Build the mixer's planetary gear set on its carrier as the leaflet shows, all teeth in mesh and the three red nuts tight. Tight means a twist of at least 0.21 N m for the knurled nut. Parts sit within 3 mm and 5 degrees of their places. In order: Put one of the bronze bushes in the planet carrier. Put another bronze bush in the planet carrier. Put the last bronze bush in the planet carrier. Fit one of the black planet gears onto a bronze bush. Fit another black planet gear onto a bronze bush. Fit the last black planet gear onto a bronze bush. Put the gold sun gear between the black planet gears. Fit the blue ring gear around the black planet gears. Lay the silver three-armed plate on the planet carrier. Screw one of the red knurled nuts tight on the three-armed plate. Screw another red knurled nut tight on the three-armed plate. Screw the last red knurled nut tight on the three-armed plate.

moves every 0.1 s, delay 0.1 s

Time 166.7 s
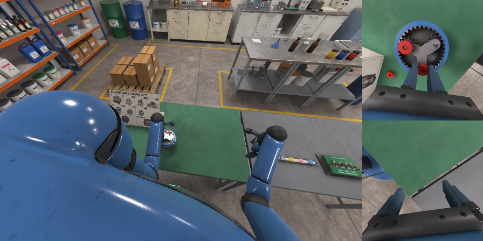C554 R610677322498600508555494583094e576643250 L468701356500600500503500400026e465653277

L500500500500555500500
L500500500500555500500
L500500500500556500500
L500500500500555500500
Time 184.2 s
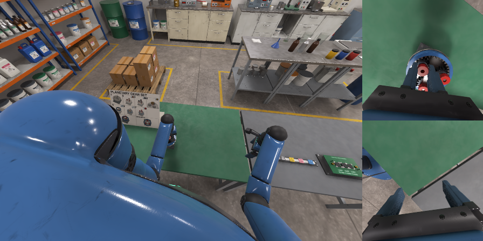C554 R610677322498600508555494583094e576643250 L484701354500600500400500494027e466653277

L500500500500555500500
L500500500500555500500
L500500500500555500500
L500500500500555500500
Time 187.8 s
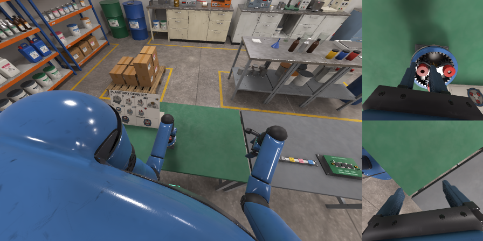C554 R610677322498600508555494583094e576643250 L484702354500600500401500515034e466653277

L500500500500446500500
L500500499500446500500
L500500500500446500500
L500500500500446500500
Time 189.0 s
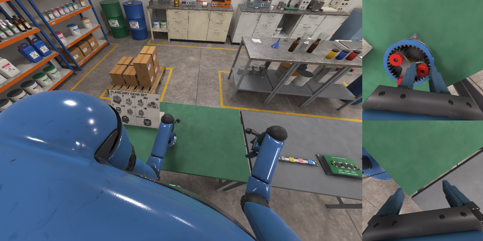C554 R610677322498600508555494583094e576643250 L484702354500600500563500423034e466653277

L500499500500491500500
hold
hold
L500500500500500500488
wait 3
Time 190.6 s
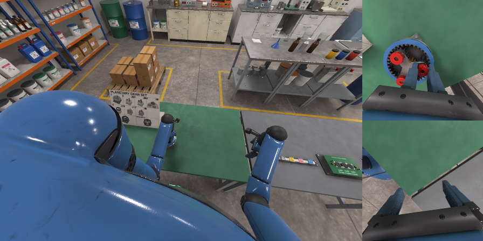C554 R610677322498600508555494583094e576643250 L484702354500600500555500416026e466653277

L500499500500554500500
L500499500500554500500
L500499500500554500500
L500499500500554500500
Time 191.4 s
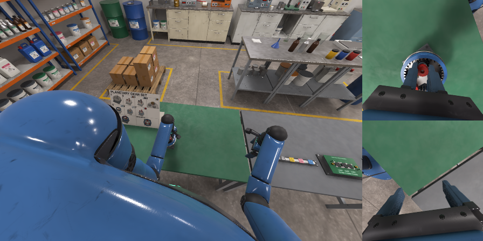C554 R610677322498600508555494583094e576643250 L484702354500600500413500451026e466653277

L500499500500554500500
L500499500500554500500
L500499500500554500500
L500499500500554500500
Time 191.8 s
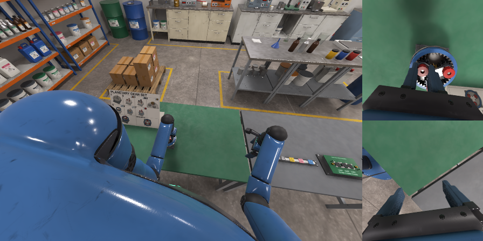C554 R610677322498600508555494583094e576643250 L484702354500600500405500530026e466653277

L500499500500554500500
L500499500500554500500
L500499500500554500500
L500499500500554500500
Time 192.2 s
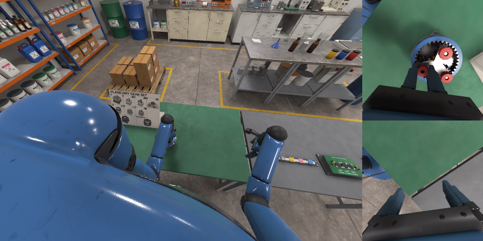C554 R610677322498600508555494583094e576643250 L484702354500600500457500590026e466653276

L500499500500554500500
L500499500500554500500
L500499500500555500500
L500499500500554500500
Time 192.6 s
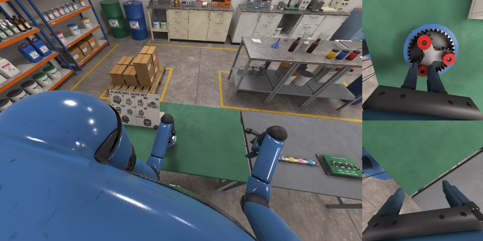C554 R610677322498600508555494583094e576643250 L484702354500600500537500593026e466653277

L500499500500554500500
L500499500500554500500
L500499500500551500500
L500499500500537500500
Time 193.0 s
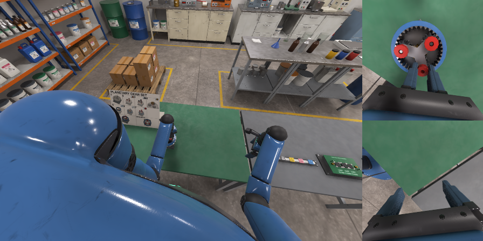C554 R610677322498600508555494583094e576643250 L484702354500600500593500537026e466653277

L500499500500521500515
L500498500500509500508
hold
hold
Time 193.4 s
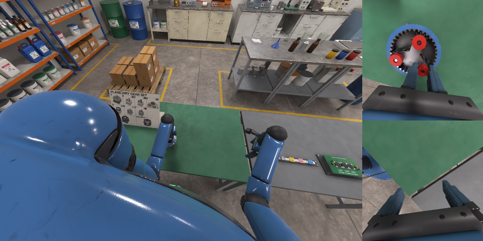C554 R610677322498600508555494583094e576643250 L484702354500600500600500509030e466653277

L500500499500496500500
L500500499500477500500
L500500499500456500500
L500500500500447500500
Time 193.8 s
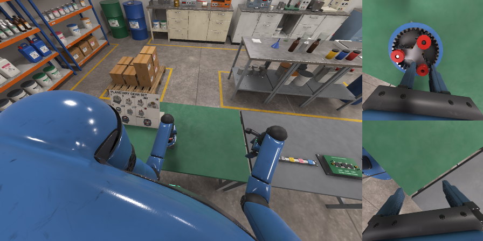C554 R610677322498600508555494583094e576643250 L484701354500600500595500533034e466653277

L500500500500445500500
L500500500500445500500
L500500499500445500500
L500500499500445500500
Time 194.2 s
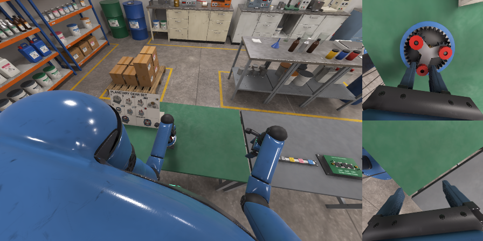C554 R610677322498600508555494583094e576643250 L484701354500600500540500592034e466653277

L500500500500445500500
L500500500500445500500
L500499500499445500500
L500499500499445500500
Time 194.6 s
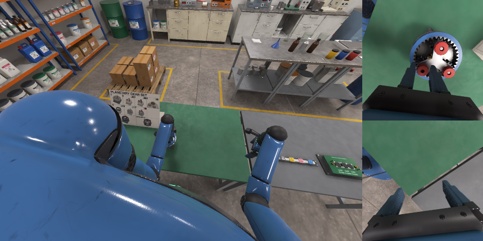C554 R610677322498600508555494583094e576643250 L484702354500600500458500591034e466653277

L499500500500445500500
L500500500500444500500
L500500500500444500500
L500499500500445500500
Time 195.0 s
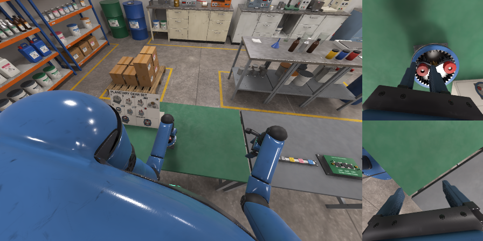C554 R610677322498600508555494583094e576643250 L484701354500600500404500530034e466653277

L500499499500445500500
L500500500500445500500
L500500500500445500500
L500500500500445500500
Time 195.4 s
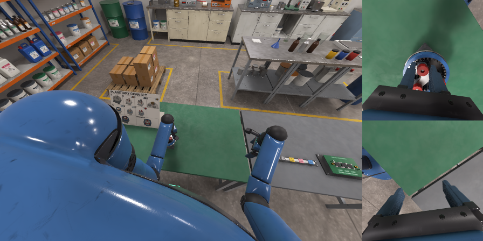C554 R610677322498600508555494583094e576643250 L484702354500600500414500449034e466653277

L500500500500445500500
L500500500500445500500
L500499500500445500500
L500499500500445500500
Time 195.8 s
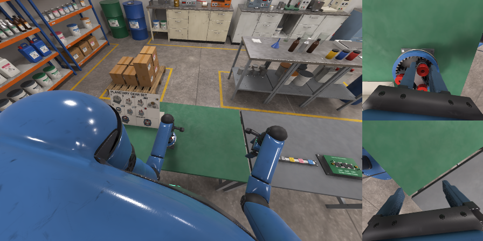C554 R610677322498600508555494583094e576643250 L484702354500600499480500402034e466653277

L500499500501444500500
L500500500500445500500
L500500499500447500500
L500500499500456500500
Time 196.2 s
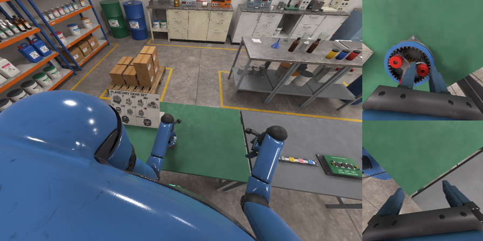C554 R610677322498600508555494583094e576643250 L484701354500600500559500419034e466653277

L500500500500469500500
L499500500500483500500
hold
hold
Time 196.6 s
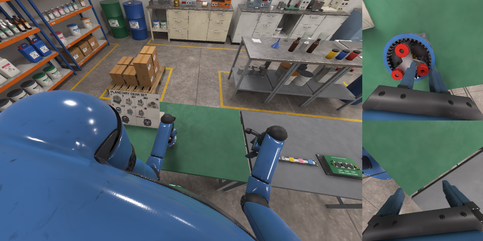C554 R610677322498600508555494583094e576643250 L484702354500600500586500449034e466653277

L500500500500500500488
hold
hold
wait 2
L500499500
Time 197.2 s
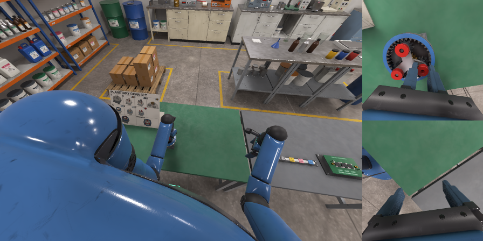C554 R610677322498600508555494583094e576643250 L484702354500600500586500449026e466653277

hold
L500499500500500500495
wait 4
L500498500
hold
hold
L500498500500524500500
L500498500500547500500
L500498500500554500500
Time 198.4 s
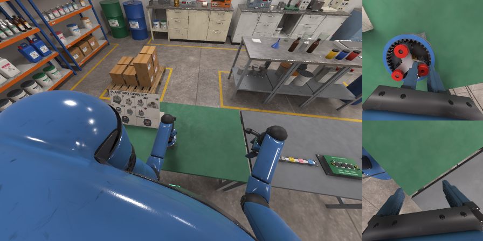C554 R610677322498600508555494583094e576643250 L484702354500600500578500437026e466653277

L500498500500555500500
L500498500500555500500
L500498500500555500500
L500498500500555500500
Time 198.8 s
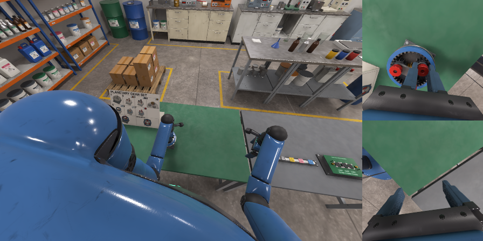C554 R610677322498600508555494583094e576643250 L484702354500600500506500400026e466653277

L500498500500555500500
L500498500500556500500
L500498500500556500500
L500498500500555500500
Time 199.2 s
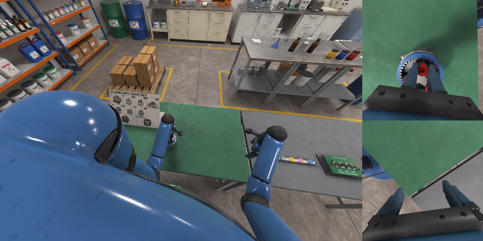C554 R610677322498600508555494583094e576643250 L484702354500600500430500429026e466653277

L500498500500555500500
L500498500500555500500
L500498500500555500500
L500498500500556500500
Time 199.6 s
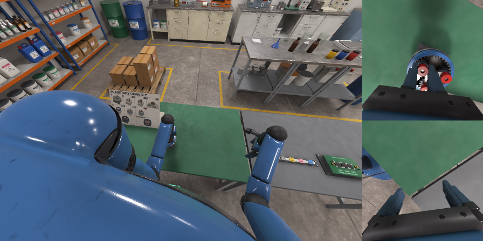C554 R610677322498600508555494583094e576643250 L484702354500600500401500515026e466653277

L500498500500556500500
L500498500500555500500
L500497500500555500500
L500497500500555500500
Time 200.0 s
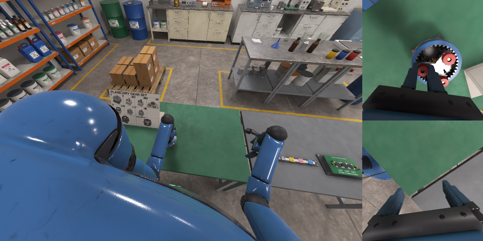C554 R610677322498600508555494583094e576643250 L484702354500600500436500577026e466653277

L500497500500555500500
L500497500500555500500
L500497500500556500500
L500497500500555500500
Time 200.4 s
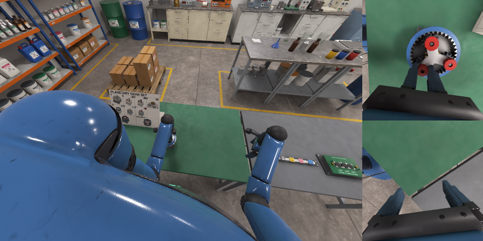C554 R610677322498600508555494583094e576643250 L484702354500600500515500599026e466653276

L500497500500555500500
L500497500500555500500
L500497500500554500500
L500497500500544500500
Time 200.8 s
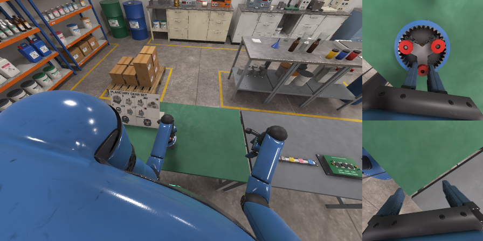C554 R610677322498600508555494583094e576643250 L484702354500600500583500555026e466653276

L500497500500531500515
L500497500500517500508
hold
hold
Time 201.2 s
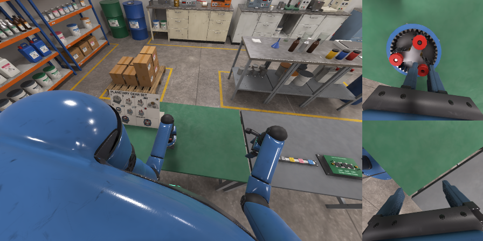C554 R610677322498600508555494583094e576643250 L484702354500600500600500509032e466653277

hold
hold
L500501499500496500500
L500500499500477500500
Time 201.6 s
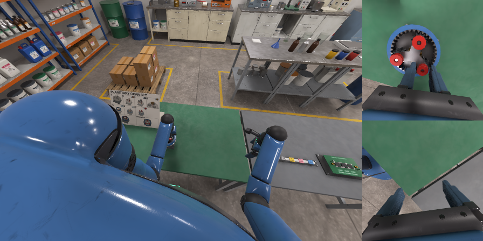C554 R610677322498600508555494583094e576643250 L484701354500600500600500509034e466653277

L500499499500456500500
L500500499500447500500
L500500500500445500500
L500500500499445500500
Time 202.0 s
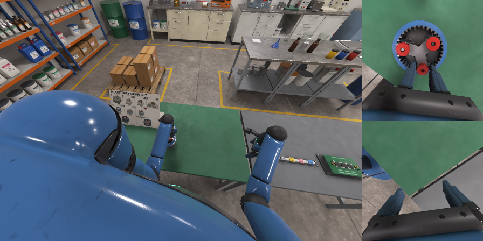C554 R610677322498600508555494583094e576643250 L484701354500600500580500560034e466653277

L500500500499445500500
L500500500500445500500
L500499500500444500500
L500499500500445500500
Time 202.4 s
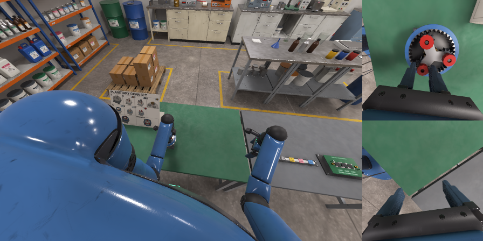C554 R610677322498600508555494583094e576643250 L484701354500600500509500600034e466653277

L500499500500445500500
L500500500500445500500
L500500500500445500500
L499500500500445500500
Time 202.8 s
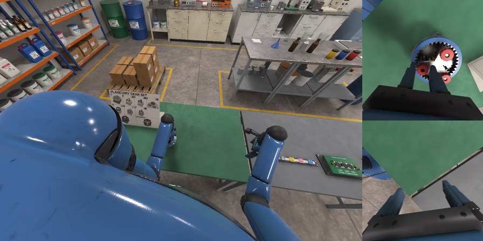C554 R610677322498600508555494583094e576643250 L484701354500600500432500573034e466653277

L499500499500445500500
L500500499500445500500
L500499500500445500500
L500499500500444500500
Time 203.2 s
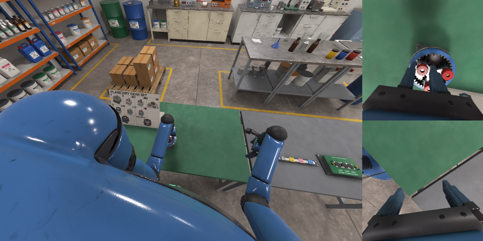C554 R610677322498600508555494583094e576643250 L484701354500600500400500499034e466653277

L500500500500444500500
L500500500500445500500
L500500500500445500500
L500499500500445500500
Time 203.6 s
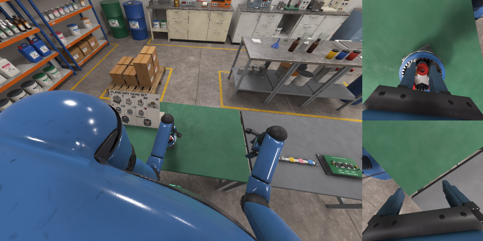C554 R610677322498600508555494583094e576643250 L484701354500600500434500425034e466653277

L500499500500445500500
L500500500500445500500
L500500500500445500500
L500499500501445500500
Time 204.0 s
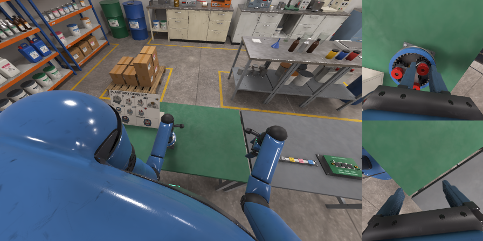C554 R610677322498600508555494583094e576643250 L484701354500600499512499401034e466653277

L500499500501447500500
L500500499500456500500
L500500499500468500500
L500500500500483500500
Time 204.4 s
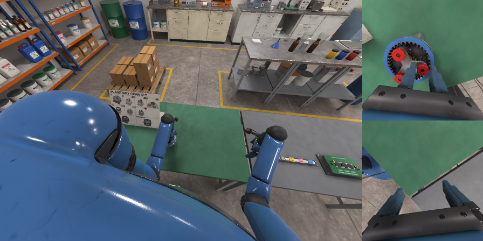C554 R610677322498600508555494583094e576643250 L484701354500600500577500436034e466653277

hold
hold
L500500500500500500488
hold
hold
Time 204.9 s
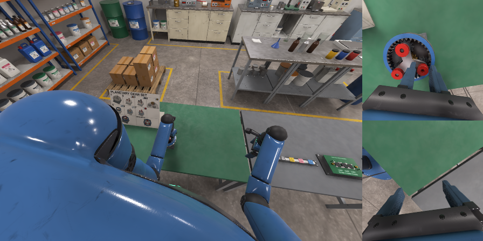C554 R610677322498600508555494583094e576643250 L484701354500600500586500449034e466653277

hold
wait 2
L500499499500500500495
hold
hold
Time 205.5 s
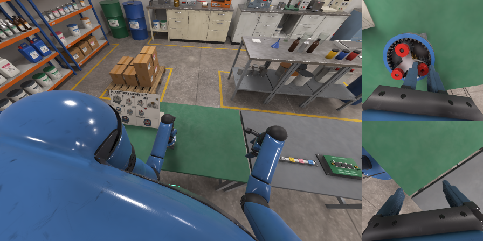C554 R610677322498600508555494583094e576643250 L484701354500600500586500449026e466653277

L500499500500524500500
L500499500500547500500
L500499500500555500500
L500499500500555500500
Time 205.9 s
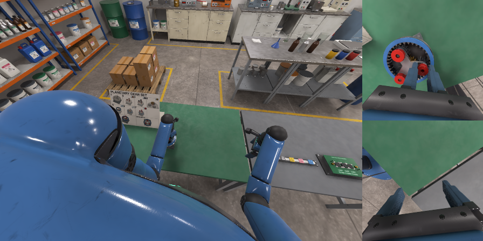C554 R610677322498600508555494583094e576643250 L484701354500600500563500423026e466653277

L500499500500555500500
L500499500500555500500
L499499500500555500500
L499499500500555500500
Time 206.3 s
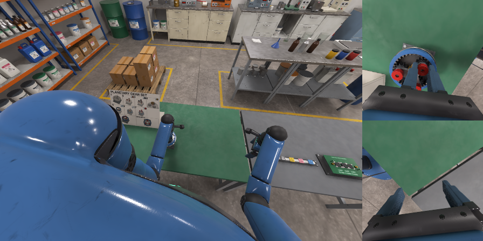C554 R610677322498600508555494583094e576643250 L484701354500600500485500401026e466653277

L500499500500555500500
L500499500500555500500
L500499500500555500500
L500499500500555500500
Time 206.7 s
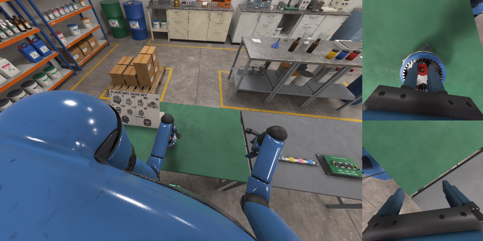C554 R610677322498600508555494583094e576643250 L484701354500600500417500445026e466653277

L500499500500556500500
L500499500500556500500
L500499500500555500500
L500499500500555500500
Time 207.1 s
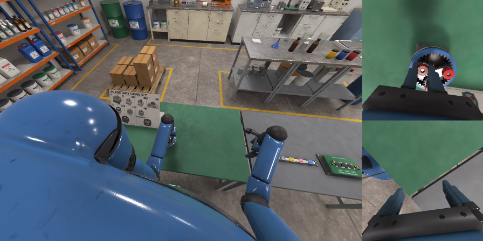C554 R610677322498600508555494583094e576643250 L484701354500600500403500525026e466653277

L500499500500555500500
L500499500500555500500
L500499500500555500500
L500499500500555500500
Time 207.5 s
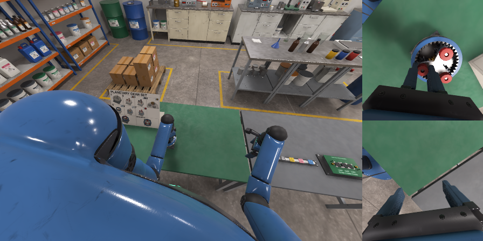C554 R610677322498600508555494583094e576643250 L484702354500600500454500589026e466653277

L500498500500555500500
L500498500500555500500
L500498500500556500500
L500498500500556500500
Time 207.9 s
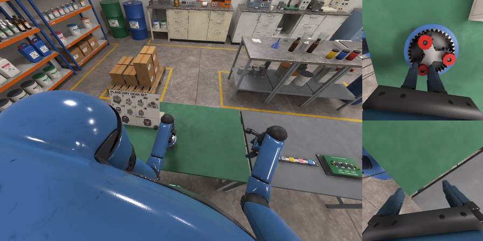C554 R610677322498600508555494583094e576643250 L484702354500600500535500594026e466653277

L500498500500555500500
L500498500500553500500
L500498500500544500500
L500498499500532500514
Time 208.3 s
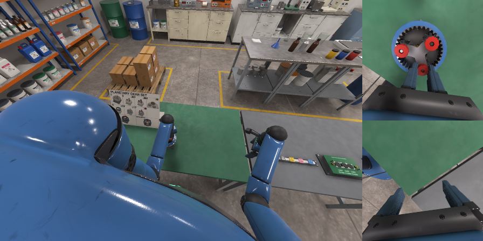C554 R610677322498600508555494583094e576643250 L484702354500600500593500538026e466653277

L500498499500517500508
hold
hold
hold
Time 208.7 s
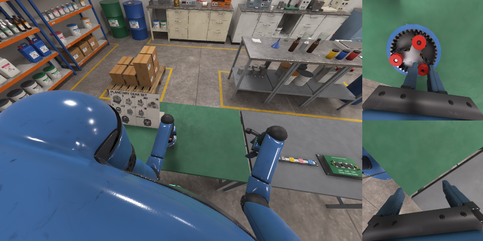C554 R610677322498600508555494583094e576643250 L484702354500600500600500509026e466653276

hold
L500500500500496500500
L500501500500478500500
L500500500500458500500
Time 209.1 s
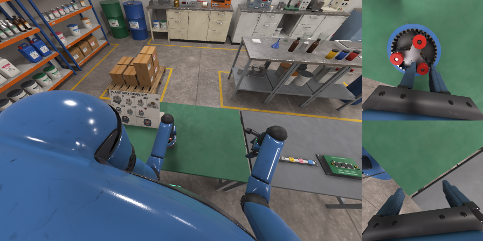C554 R610677322498600508555494583094e576643250 L484701354500600500599500511034e466653277

L500500500500448500500
L500500500500446500500
L500500500500446500500
L500499500500446500500
